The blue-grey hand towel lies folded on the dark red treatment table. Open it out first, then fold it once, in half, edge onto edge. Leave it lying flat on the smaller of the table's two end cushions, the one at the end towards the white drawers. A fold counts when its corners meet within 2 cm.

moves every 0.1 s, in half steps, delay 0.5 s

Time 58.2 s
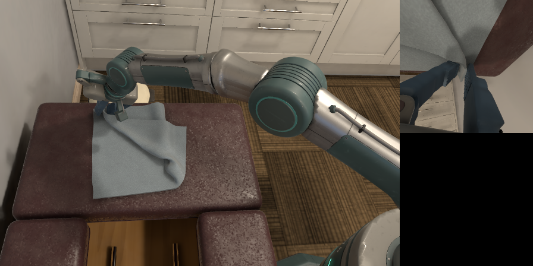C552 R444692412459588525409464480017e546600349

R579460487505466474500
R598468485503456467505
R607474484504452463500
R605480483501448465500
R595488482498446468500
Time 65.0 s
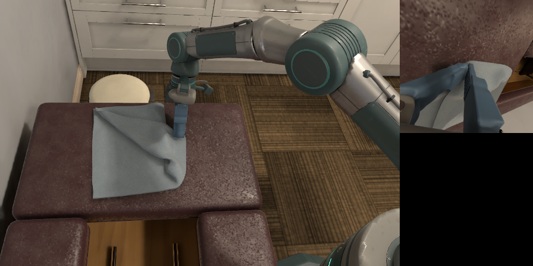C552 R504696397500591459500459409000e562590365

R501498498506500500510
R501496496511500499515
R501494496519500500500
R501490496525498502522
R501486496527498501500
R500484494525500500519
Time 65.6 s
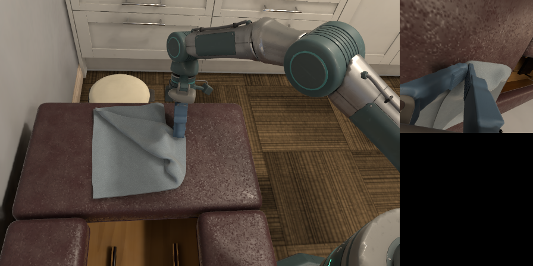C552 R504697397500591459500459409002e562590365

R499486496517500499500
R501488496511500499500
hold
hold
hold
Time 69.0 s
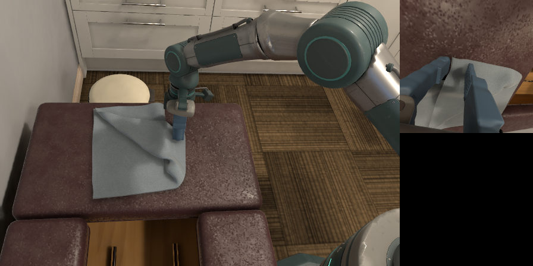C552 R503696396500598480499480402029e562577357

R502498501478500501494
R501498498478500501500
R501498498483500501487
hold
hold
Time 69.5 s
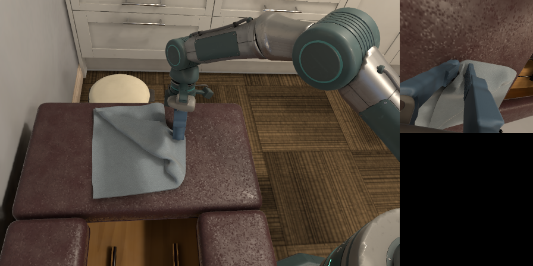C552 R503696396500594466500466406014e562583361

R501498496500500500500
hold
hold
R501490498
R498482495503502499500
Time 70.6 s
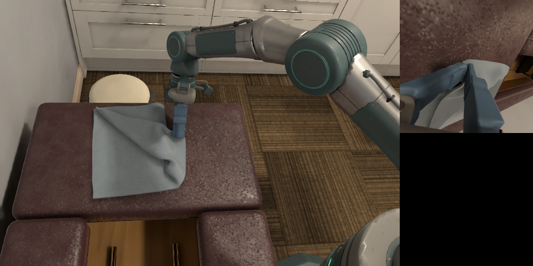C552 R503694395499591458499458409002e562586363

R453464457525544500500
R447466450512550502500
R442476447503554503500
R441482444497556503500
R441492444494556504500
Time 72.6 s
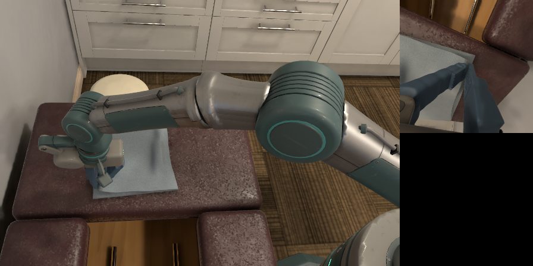C552 R455692352494600502401494484001e540584325

hold
hold
hold
hold
hold
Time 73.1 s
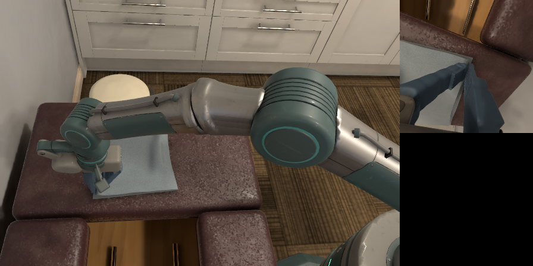C552 R454693351493600502401493485001e540585325

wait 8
R503496499500500500515
hold
hold
hold
hold
R500498500502500507500
R494498500504500514500
R484494497506500521500
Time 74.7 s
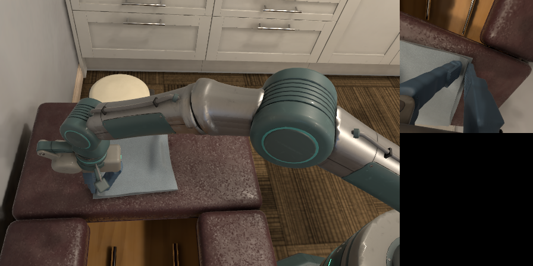C552 R454693351493600502401494485016e540585325

R474490495506500525508
R474476495506500521500
R480458497502498511519
R497448503499488502500
R518446510498476495512
R543454523498462489500
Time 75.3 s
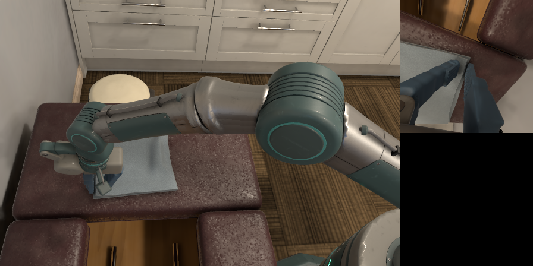C552 R452693351482598505403483485016e542579323

R562464529497448484511
R573474533496438482500
R574480536495436484509
R572488537496434488500
R568494536496432492507
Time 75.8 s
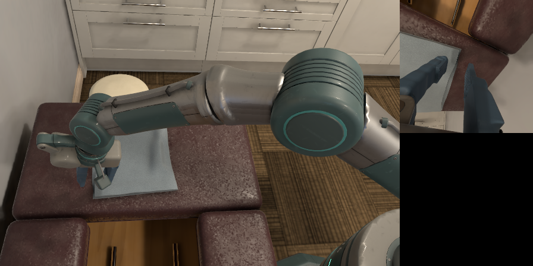C552 R451683352477597503406479473047e546572325

R566500535495432496500
R564506536494432498507
R562508536494432500500
R560510535496434501500
R555516531496440501503
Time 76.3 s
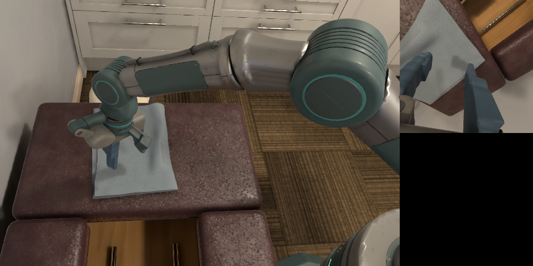C552 R470678362492599490440487421074e552568333

R548522527496448501500
R535522520498462499500
R523518512500476500500
R511508504500488500500
hold
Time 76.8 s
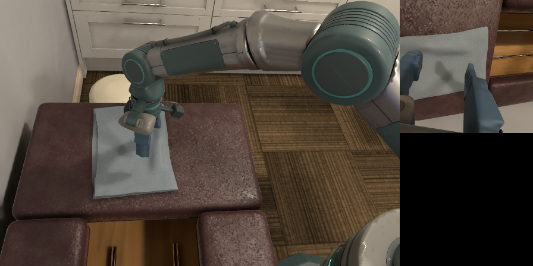C552 R486681372499598482495482402084e556567341

hold
hold
R502504501
R503512499502500501500
R503522499
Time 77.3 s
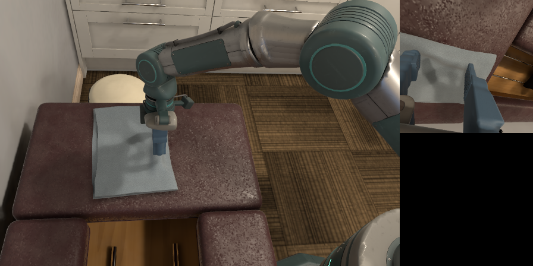C552 R491685375503598481516481403084e557569344

R503528499503500499500
R504528501
R503522499
R503516499
R503514499
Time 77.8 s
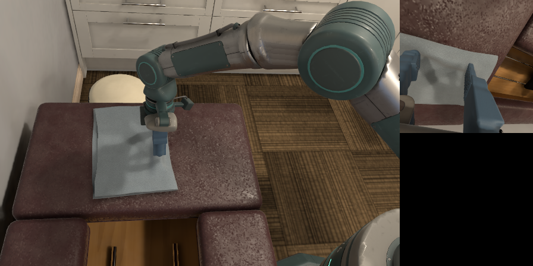C552 R491688375503598482516482403084e556570344

R502510501
R502504501
hold
hold
hold
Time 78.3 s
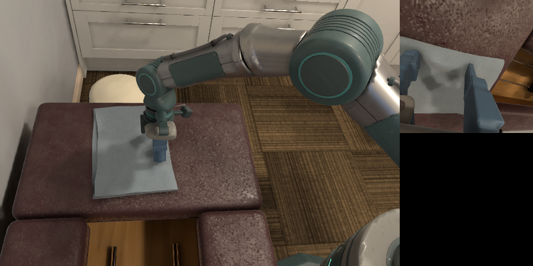C552 R492694375504598483515482403084e554574345

R502492501
R502484501
R502470507499500502500
R499460516
R496458537
R492464554498500499500
R492478567
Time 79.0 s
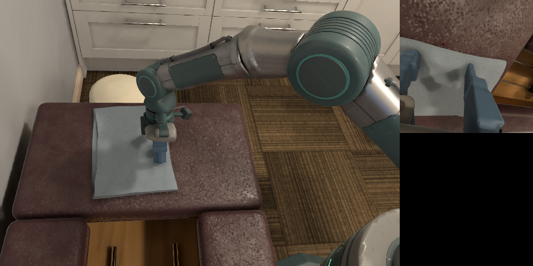C552 R492694375503598483516482403084e555574345

R492492567
R495498553
R495500532
R499500515
hold
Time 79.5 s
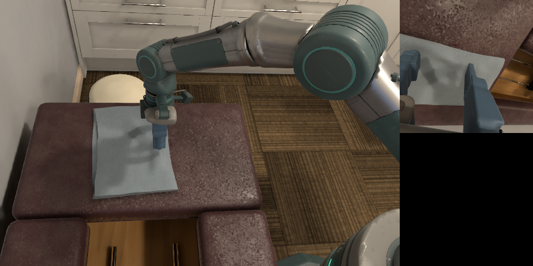C552 R490685384503598482516482403084e556576349

hold
R501496498
R501494498
R504486495502502501500
R509474492504504501503
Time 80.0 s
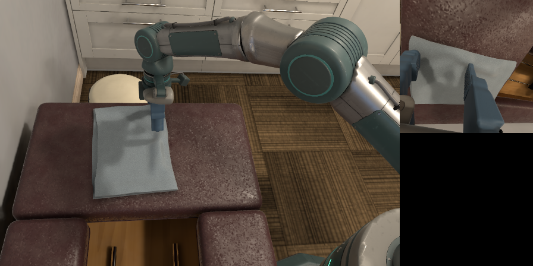C552 R489686394503598481516481403084e556582354

R517454487508508503500
R527436482510510501504
R542424476513512500500
R555424470513516500500
R565428465513516500500
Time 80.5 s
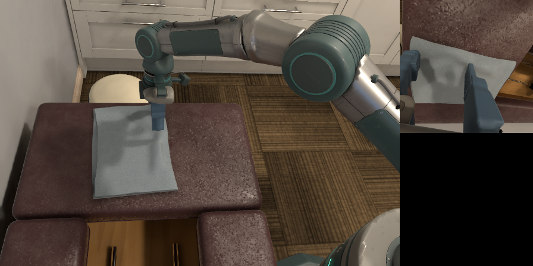C552 R490682393502599483514483402087e557579352

R572434463511516499500
R569442466509516499500
R560452472507514498500
R543466479504508499500
R528478486503504499500
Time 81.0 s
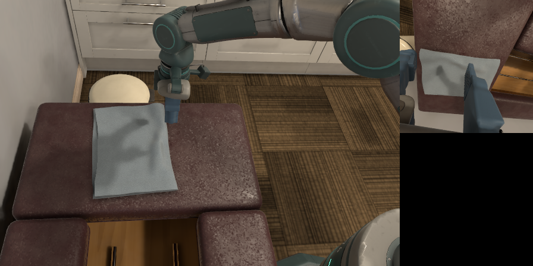C552 R503664386499600495501495400088e569554342

R515488494
hold
hold
hold
hold
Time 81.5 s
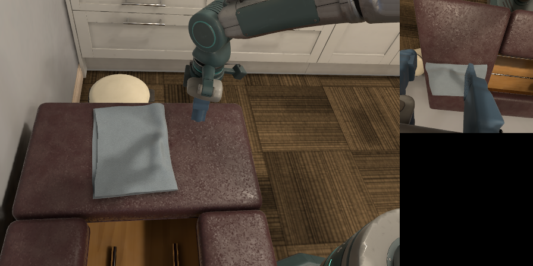C552 R515654380499600501491501400088e581540332

hold
R501498498
hold
hold
hold
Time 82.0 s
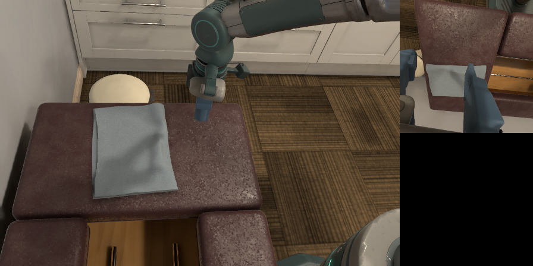C552 R515654380500600500491500400088e581539332

hold
hold
hold
hold
hold
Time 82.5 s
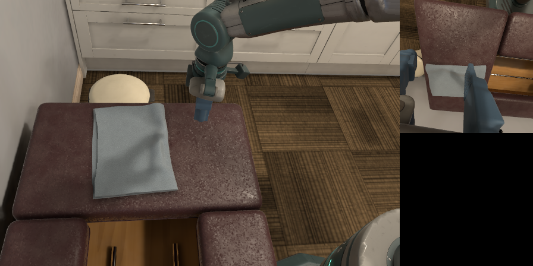C552 R515654380500600500492500400088e581540332

done
